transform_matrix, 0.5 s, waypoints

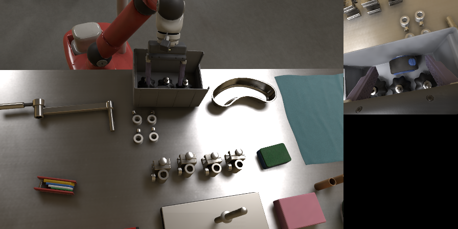R 495 91 1002, 55 -21 -81, -35 -94 0, 90. Camera 905 -207 1759, -34 32 -88, 41 90 16
matrix: 0.757 -0.349 0.552 0.495 -0.281 -0.937 -0.208 0.091 0.590 0.002 -0.808 1.002; gripper: 0.090

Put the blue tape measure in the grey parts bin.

matrix: 0.758 -0.348 0.552 0.480 -0.280 -0.938 -0.206 0.095 0.589 0.002 -0.808 1.072
